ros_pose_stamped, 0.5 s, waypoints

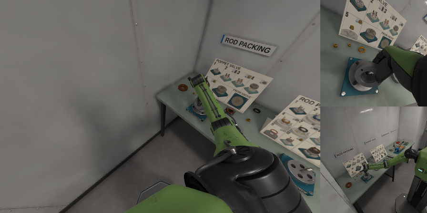R 486 -554 129, 0 0 -100, -12 -99 0, 26, tips 15 25 125, 21 66 126, 4 67 125, -12 68 122. Base. Head -26 49. Camera 120 -35 685, 59 -29 -75, -44 -90 0
pose: {position: {x: 0.4856, y: -0.5541, z: 0.1287}, orientation: {x: -0.998, y: 0.058, z: 0.001, w: 0.001}}
gripper: {position: 0.0263}
thumb: {thumb_x: 0.0149, thumb_y: 0.0252, thumb_z: 0.1246}
index: {index_x: 0.0208, index_y: 0.0657, index_z: 0.1257}
middle: {middle_x: 0.0042, middle_y: 0.0674, middle_z: 0.1251}
ring: {ring_x: -0.0122, ring_y: 0.0679, ring_z: 0.1217}
base: {forward: 0.0000, left: 0.0000, turn_left: 0.000}
head: {pan: -0.451, tilt: 0.849}

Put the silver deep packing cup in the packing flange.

pose: {position: {x: 0.4862, y: -0.5505, z: 0.1294}, orientation: {x: -0.999, y: 0.053, z: 0.001, w: 0.001}}
gripper: {position: 0.0021}
thumb: {thumb_x: 0.0150, thumb_y: 0.0331, thumb_z: 0.1246}
index: {index_x: 0.0208, index_y: 0.0617, index_z: 0.1259}
middle: {middle_x: 0.0038, middle_y: 0.0604, middle_z: 0.1253}
ring: {ring_x: -0.0122, ring_y: 0.0598, ring_z: 0.1218}
